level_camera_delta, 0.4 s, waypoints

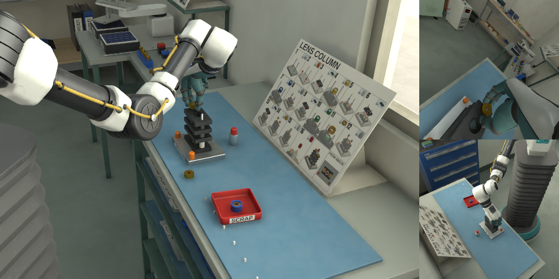R -38 583 1187, 1 100 0, -54 1 84, 24, tips 15 27 125, 24 65 126, 7 66 125, -10 40 66, -21 39 59. Base. Camera 1593, 1 51 86, 100 -1 0

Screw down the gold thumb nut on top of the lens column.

R500498500500443501484t500503499i499495499m499496500r500500500l500500500 B500500500
